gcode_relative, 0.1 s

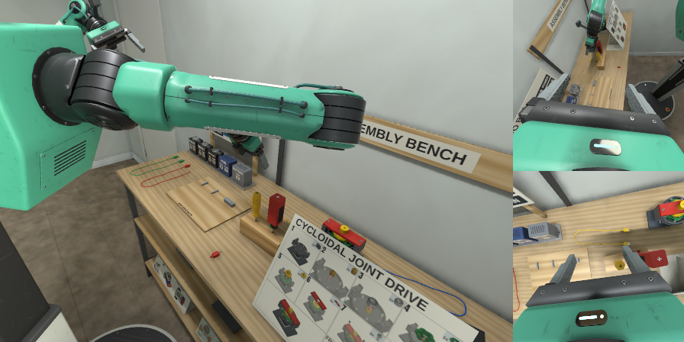R 454 -463 295, 39 -31 -86, -63 -78 0, 90. L 525 5 602, -25 -78 -57, -77 51 -37, 110. Base. Camera -357 -576 721, 86 12 -50, 16 -99 4

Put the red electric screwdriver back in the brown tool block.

M2
